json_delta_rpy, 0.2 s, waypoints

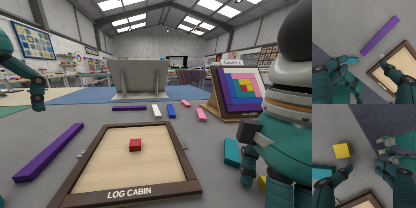R 323 -133 19, 0 0 -100, -96 28 0, 51, tips 0 -35 145, 12 33 147, -12 33 147. L 332 299 146, 1 1 -100, 82 -57 0, 75, tips 0 47 145, 12 -45 146, -12 -45 146. Base. Camera 201 11 217, 94 11 -33, 11 -99 0

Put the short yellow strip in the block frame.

{"right": {"position": {"x": 0.0, "y": 0.0, "z": 25.0}, "rotation": {"roll": 0.0, "pitch": 0.0, "yaw": 0.1}, "grip": 0.46, "thumb": {"thumb_x": 0.0, "thumb_y": -3.6, "thumb_z": -0.2}, "index": {"index_x": 0.0, "index_y": 3.5, "index_z": 0.0}, "middle": {"middle_x": 0.0, "middle_y": 3.5, "middle_z": 0.0}}, "left": {"position": {"x": 0.2, "y": 0.9, "z": -0.5}, "rotation": {"roll": 0.1, "pitch": 0.1, "yaw": -0.9}, "thumb": {"thumb_x": 0.0, "thumb_y": 1.1, "thumb_z": 0.9}, "index": {"index_x": 0.0, "index_y": -0.4, "index_z": 0.4}, "middle": {"middle_x": 0.0, "middle_y": -0.4, "middle_z": 0.4}}}
